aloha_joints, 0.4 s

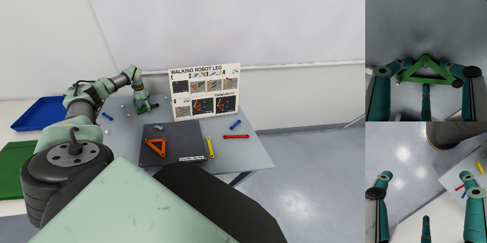R joints 116 59 -82 114 -122 144 128, 383 -303 349, 0 0 -100, 56 83 0, 142, tips 0 -82 147, 71 41 147, -71 41 147. L joints 56 67 -61 65 -131 99 -19, 465 590 15, 0 0 -100, 97 26 0, 66, tips 0 41 147, 36 -20 146, -35 -20 146. Torso joints 351. Base. Head 33 50. Camera 90 43 582, 54 35 -76, 54 -84 0
[0.986, 1.163, -1.066, 1.143, -2.287, 1.731, -0.333, 0.46, 0.000, 0.041, 0.147, 0.036, -0.020, 0.146, -0.035, -0.020, 0.146, 2.025, 1.024, -1.429, 1.984, -2.121, 2.522, 2.230, 1.00, 0.000, -0.082, 0.147, 0.071, 0.041, 0.147, -0.071, 0.041, 0.147, 0.351, 0.000, 0.000, 0.000, 0.573, 0.865]

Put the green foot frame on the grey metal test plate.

[1.001, 1.170, -1.070, 1.155, -2.293, 1.749, -0.336, 0.32, 0.000, 0.032, 0.145, 0.027, -0.015, 0.145, -0.025, -0.015, 0.145, 2.024, 1.023, -1.429, 1.983, -2.121, 2.522, 2.229, 1.00, 0.000, -0.082, 0.147, 0.071, 0.041, 0.147, -0.071, 0.041, 0.147, 0.351, 0.000, 0.000, 0.000, 0.573, 0.865]
